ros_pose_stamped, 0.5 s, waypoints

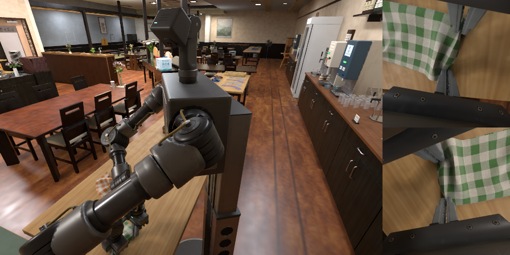R 302 45 15, 14 13 -98, 68 -73 1, 5. L 378 111 15, 12 -13 -98, -67 72 -18, 3. Base. Camera 161 645 841, -17 -88 -45, -98 19 0
right_pose: {position: {x: 0.3024, y: 0.0447, z: 0.0149}, orientation: {x: -0.926, y: -0.366, z: -0.091, w: 0.033}}
right_gripper: {position: 0.0048}
left_pose: {position: {x: 0.3783, y: 0.1109, z: 0.0151}, orientation: {x: -0.365, y: 0.927, z: -0.085, w: 0.031}}
left_gripper: {position: 0.0029}
base: {forward: 0.0000, left: 0.0000, turn_left: 0.000}

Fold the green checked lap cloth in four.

right_pose: {position: {x: 0.3022, y: 0.0449, z: 0.0341}, orientation: {x: -0.928, y: -0.366, z: -0.068, w: 0.028}}
right_gripper: {position: 0.0060}
left_pose: {position: {x: 0.3777, y: 0.1137, z: 0.0339}, orientation: {x: -0.365, y: 0.930, z: -0.049, w: -0.004}}
left_gripper: {position: 0.0016}
